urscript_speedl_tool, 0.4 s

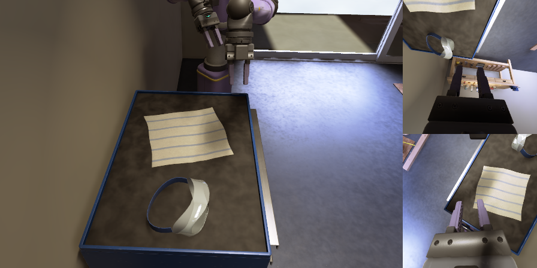R 49 414 907, 38 72 -58, -83 0 -55, 27. L 104 414 680, 3 90 -44, 100 0 5, 27. Camera 1640, 1 67 75, 100 -1 0

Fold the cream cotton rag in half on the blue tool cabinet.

speedl(in_tool([-0.075, 0.000, 0.078, 0.00, 0.00, 0.00]), a=5) # right
rq_move(154) # right
speedl(in_tool([0.047, -0.001, 0.097, 0.00, 0.00, 0.00]), a=5) # left
rq_move(153) # left
